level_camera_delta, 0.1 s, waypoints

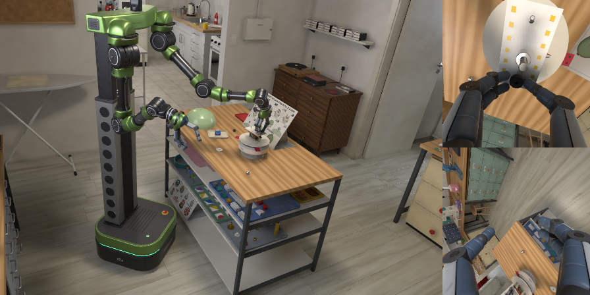R -75 766 1480, 56 78 -29, -75 62 22, 72, tips 0 -45 145, 12 44 147, -12 44 147. L 325 907 1982, -6 100 -6, 72 9 69, 22, tips 0 20 145, 12 -18 146, -12 -18 146. Base. Camera 1093, 4 47 88, 100 -9 0

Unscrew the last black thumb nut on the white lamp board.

R500500501500500500501t500500500i500500500m500500500 L500500502500574498501t500500500i500500500m500499500 B500500500
